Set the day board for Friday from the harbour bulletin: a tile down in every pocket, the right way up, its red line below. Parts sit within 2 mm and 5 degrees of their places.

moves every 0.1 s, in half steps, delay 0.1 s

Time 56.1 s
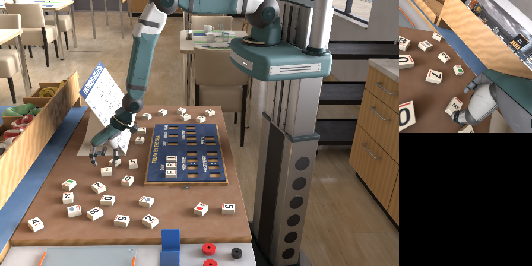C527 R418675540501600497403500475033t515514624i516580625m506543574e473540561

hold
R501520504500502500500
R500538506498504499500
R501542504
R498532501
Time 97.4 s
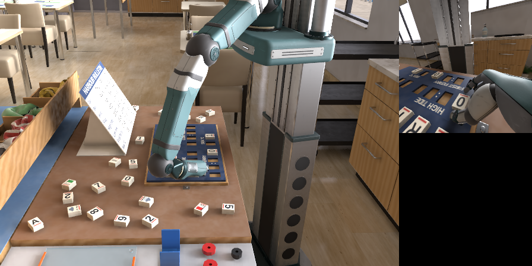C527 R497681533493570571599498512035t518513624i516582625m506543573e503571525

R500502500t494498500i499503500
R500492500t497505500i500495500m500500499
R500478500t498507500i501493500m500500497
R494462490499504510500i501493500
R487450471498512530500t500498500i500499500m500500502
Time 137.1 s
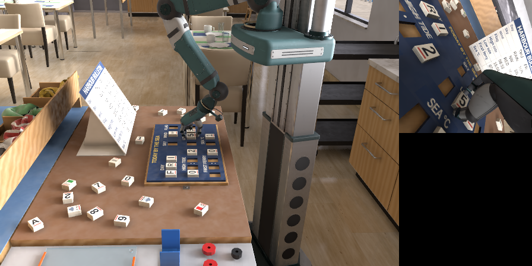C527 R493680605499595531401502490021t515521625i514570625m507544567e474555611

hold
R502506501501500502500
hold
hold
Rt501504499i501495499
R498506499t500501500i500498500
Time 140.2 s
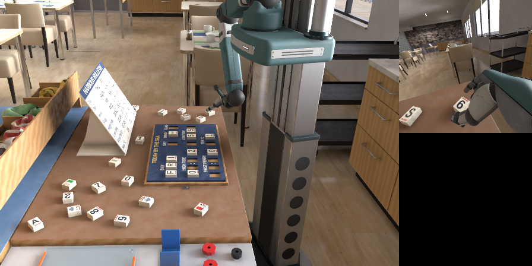C527 R517677677432563539549500587035t515512624i515581626m506543574e531565664

hold
R497506512501502504500
R493512523504504507500
R495518517
R498522506501502502500
R500524500
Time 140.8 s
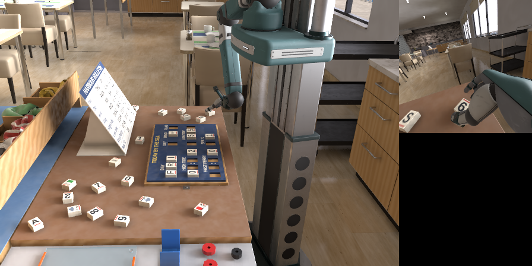C527 R516680680431560541551500586035t515512624i515581626m506543574e531569662

R500524500500500500500
R500516500
hold
hold
hold
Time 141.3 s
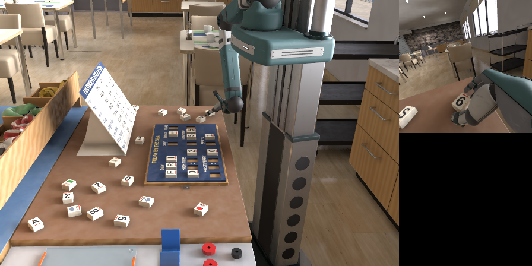C527 R516684680431560541551500586035t515512624i515581626m506543574e531572661

Rt500512500i500488500
hold
Rt500511500i500488500
Rt500502500i500498499
Ri500494498m500500499
Rt501502499m501500497
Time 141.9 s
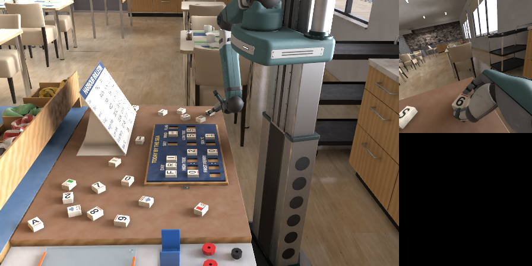C527 R516684680431560541551500586023t515520625i515572625m506543574e531571661

R498500501494496490500t501504499
R496498505485486473500t501506499m500500497
R496494507479476457500i501495500m500500497
R494492507478466446500t500505499m500500497
R492492506480456445500
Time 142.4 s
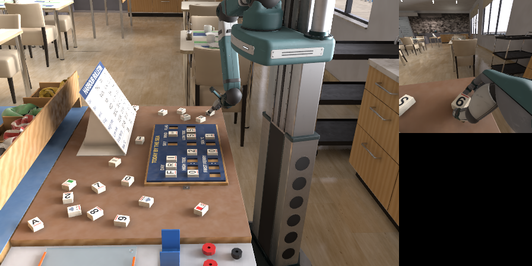C527 R516684681445581522536499593022t516520624i515571625m506543569e530559665

R492494506484452446500
R492494506489450451500
R491496504495454459500
R493488502497466472500
R496476499499482487500
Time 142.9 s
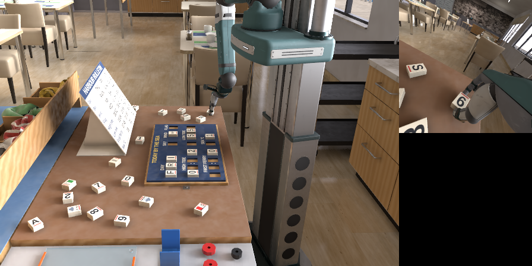C527 R516682681478597500498500600022t515520624i515570626m507543568e527545667

R493460481497482489500
R486448452494466477500
R480446424491444466500
R473456403491426460500
R472470394489416457500
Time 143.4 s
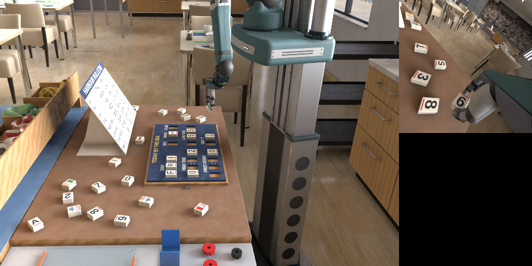C527 R513671667503600491461509592021t515520624i515570626m507543568e519529663

R474482395489412457500
R473488397490410462500
R474490395491408464500
R474494393492406469500
R478498394492406471500
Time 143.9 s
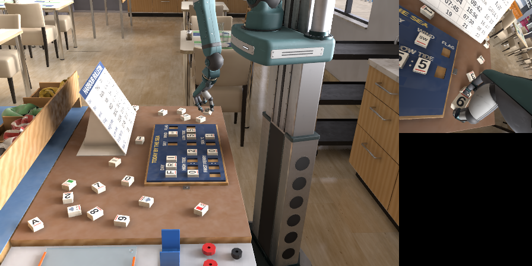C527 R509667641540591503414537535021t515520624i515570626m507543568e500522650

R481500399493406473500
R480502403493404475500t499504500m500501499
R481502405494404476500
R483500406494404477500
R489500407494404477500
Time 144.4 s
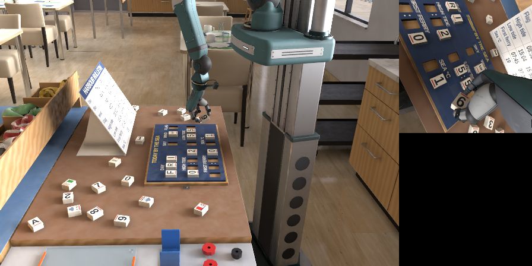C527 R505666618543582537428556459022t514520624i515570626m507544567e480522625

R493500409493404479500
R496502412495404480500
R497500416495404480500
R498500418495402480500
R497502422495404480500
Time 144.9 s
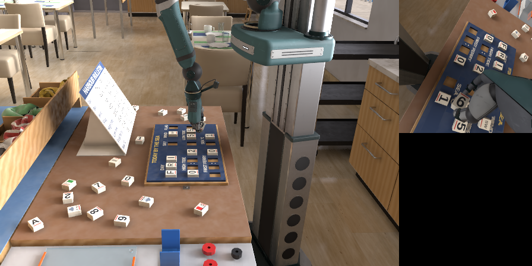C527 R502666597513579559496560420022t514520624i515570626m507544567e470522590

R497504424493404479500
R495504424494404477500
R493504423494406476500
R493506423494406476500
R491508423493408473500
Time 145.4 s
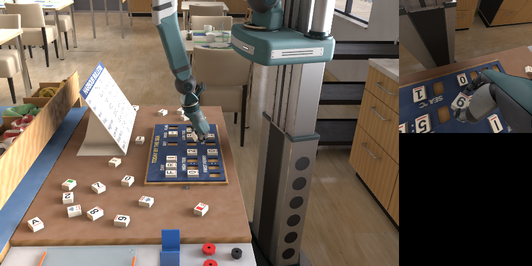C527 R500667575479583551570549448022t514520624i515570626m507544567e475523556

R491510421492408471500
R489514416493408467500
R485518413491410464500t501505499
R485524421491424466500
R486532438493444473500
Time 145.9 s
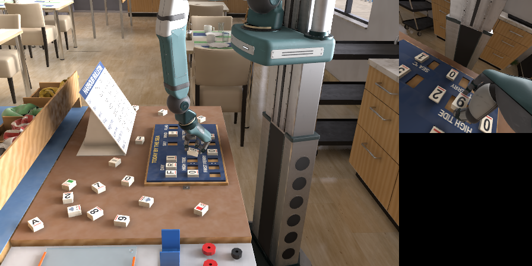C527 R497672551474594524596522516022t514520624i515570626m507544567e487529534

R492530462497466482500
R496516486
R498504499498498499500
hold
hold
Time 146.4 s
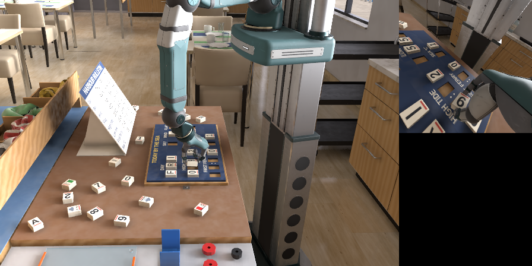C527 R496676546479596519594515530022t514520624i515570626m507544567e488534531

R500500500500500500500
hold
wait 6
R502504494519518499500t502505499
R501508490536532498500
R500510492530526498500m500500499
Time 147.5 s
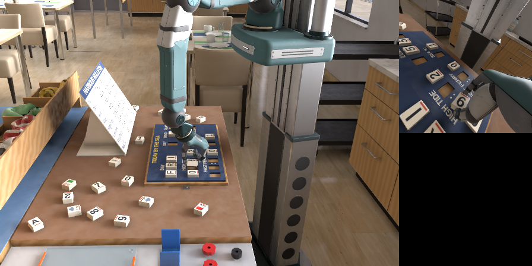C527 R496676546480595524596514526022t515520624i515570626m507544567e489536530

R501510496513510499500
R502510501
R501510502
R505508505
R506506508501500498500
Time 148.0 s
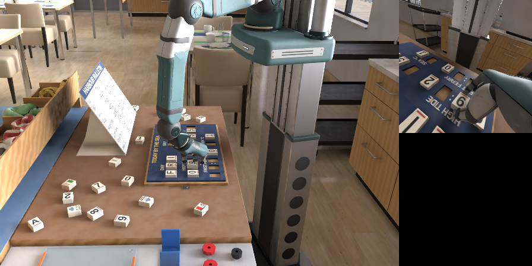C527 R497679546484591539598510517022t516520624i515570626m507544566e490543529

R502506507507500491500
R495506503513500483500
R494508500513500483500t499505500
R494508498510500488500
hold
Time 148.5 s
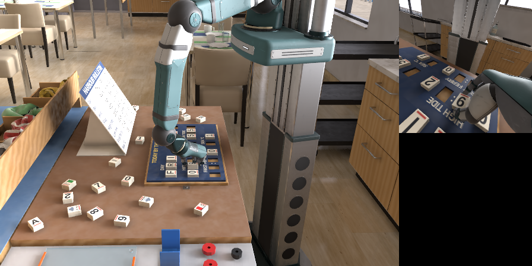C527 R496680547493589546599498517021t516521624i515570626m507544566e490551530

R500506500502500499500
hold
hold
Rt498503499i500496499
R499504504t499501500i500499500
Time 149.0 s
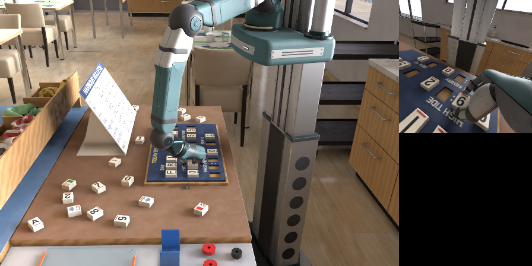C527 R496680546494588547599497517021t517521624i515570626m507544566e490551530

R499502502t500499500i500501500
R499496502t500497500i500503500
R498484501t500495500i500505500
R495468505500504500500t499492500i500509500m500499504
R484450527503520511500t499495500i500507500m500499505
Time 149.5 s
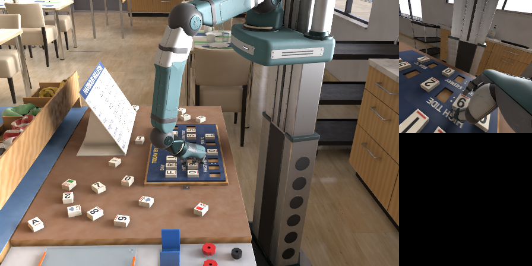C527 R496679547495588547599497517026t517518624i515574626m507544566e490550530

R468438553504542524500t499498500m500500506
R454444582507566533500t499500500i500501500m500500504
R444458601512582539500
R441470606514588539500m500500502
R439476603516590540500
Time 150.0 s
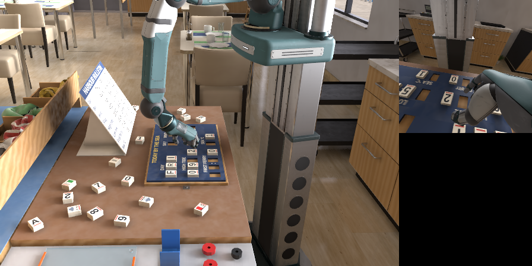C527 R486665566499584555591523466033t515513624i515580626m507543573e475529555

R439480603516590538500
R437484605517590536500
R435490606519590537500
R434494606519592535500
R431494609517592534500
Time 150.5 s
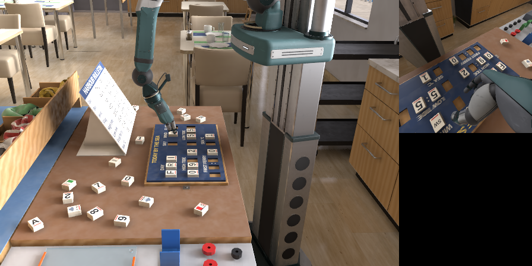C527 R470661595521577560527554420033t515513624i515580626m507544574e471520590

R430492615517590534500
R429494617515588533500
R429498619515588533500
R430500622513586535500
R431502626512584537500
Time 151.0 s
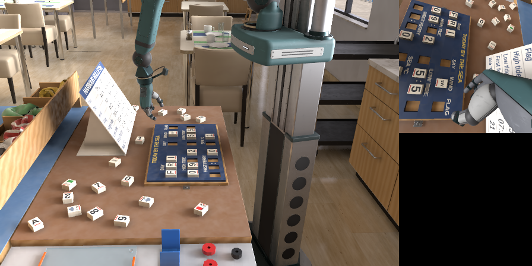C527 R454659626543579544447561441033t515513624i515580626m507544574e476519614

R432504628510582538500
R436506629508578538500
R438510630507574540500
R437514628505572541500
R438520624504570543500
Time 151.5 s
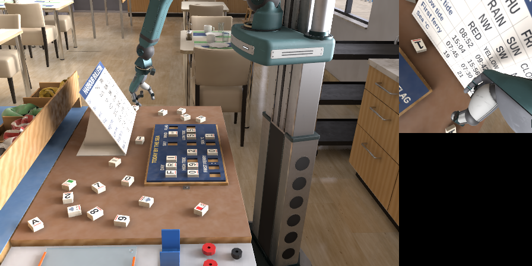C527 R437661659538591519408538501033t515513624i515580626m507544574e482527631

R438528622502566544500
R441538619502562544500
R447544608501554542500
R462548576501536532500
R478546542501520519500
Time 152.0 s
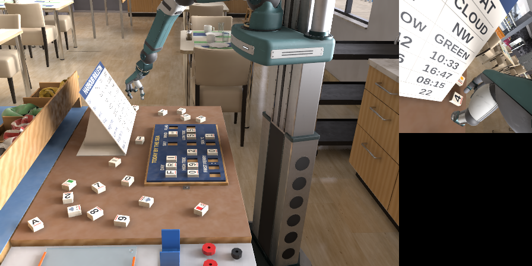C527 R422670689509599505415505552033t515513624i515580626m507544574e488551639

R490530514502508509500
R494512500
hold
hold
hold
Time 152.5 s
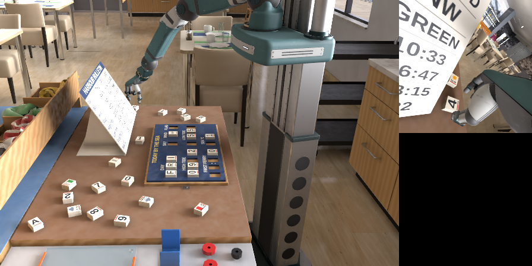C527 R420675693504600505418500557033t515513624i515580626m507544574e490557639

hold
hold
R501502496
hold
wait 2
R500518494502496499500t500502500i500498500
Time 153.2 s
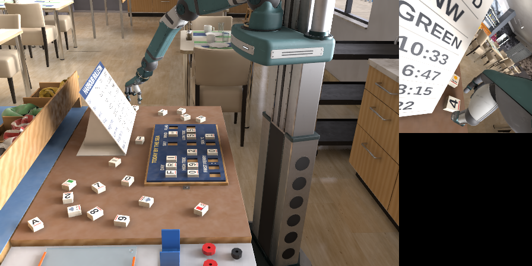C527 R420675692504600505418500557033t515513624i515580626m507544574e489557639

R501534490504492499500t500506500i500494499m500500497
R503540490t500502500i500498500m499500500
R501530496t500506500i501495500m500500498
R502516501500500500500t500501500i500498500m500500501
Rt500505499i500494499m500500499
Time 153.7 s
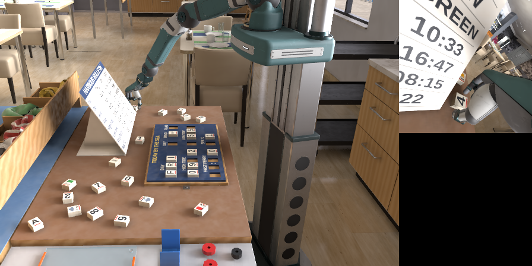C527 R420683691504600507416500554026t516518624i516575626m506544573e491566637

R500502500t499499500i499501500m500500502
Ri500502500m500500501
R501500498
Rt500499500
hold
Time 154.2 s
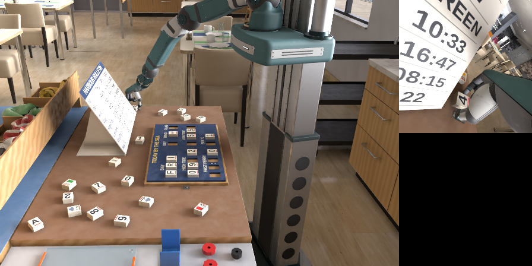C527 R421683691504600507416500554026t515518624i515575625m506544574e491566637

hold
hold
R499500502
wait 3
Rt500512500i500489500
hold
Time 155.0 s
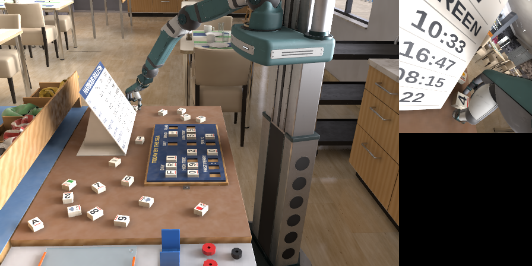C527 R420683691504600507416500554023t515520624i515574625m506544574e491566637

Rt500511500i500489500
Rt500500499i500499500
Rt501501499i501497499m500500497
hold
R506500500505492497500t500507499i500493498m500500497
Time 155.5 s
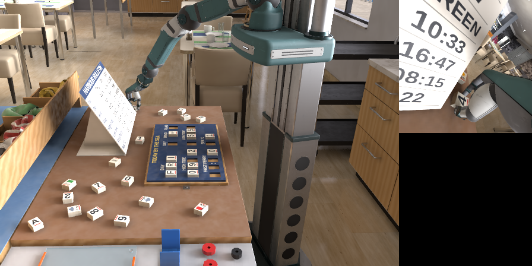C527 R420683691504600507416500554016t516525624i516568625m506544572e491566637

R515500500515478492500i500494499m500500497
R517500499527464487500m500500497
R512500495533456486500t500506499m500500497
R506500493535456487500
R504502495532462490500
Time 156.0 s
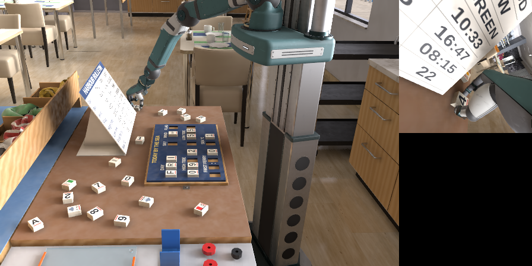C527 R423683691508594532404500526015t515526624i515568626m506544568e490562637

R501494496524474494500
R501480498
R506460485492506500500
R519446462470524502500
R531444436454544501500
